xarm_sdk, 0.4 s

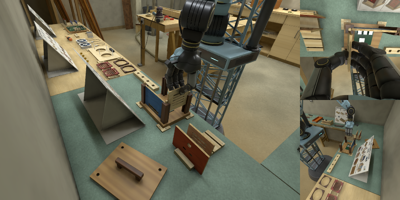R 546 285 184, 0 -8 -100, 4 -100 8, 1, tips 0 -14 176, 30 10 178, 0 10 178, -30 10 178. Base. Camera 949 692 554, -42 -67 -62, -85 52 2
arm.set_servo_cartesian([545.9, 285.1, 184.1, 175.4, -0.1, 2.2])
arm.set_gripper_position(3)
arm.move_thumb(0.0, -14.1, 175.9)
arm.move_index(30.3, 9.8, 178.2)
arm.move_middle(0.0, 9.8, 178.1)
arm.move_ring(-30.3, 9.9, 177.9)
base.move(0.0, 0.0, 0.0)

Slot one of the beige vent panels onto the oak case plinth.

arm.set_servo_cartesian([545.7, 285.1, 154.7, 175.5, -0.1, 2.2])
arm.set_gripper_position(0)
arm.move_thumb(0.0, 1.5, 169.1)
arm.move_index(30.3, 2.5, 175.1)
arm.move_middle(0.0, 0.9, 174.2)
arm.move_ring(-30.3, 1.3, 174.2)
base.move(0.1, 0.0, 0.0)
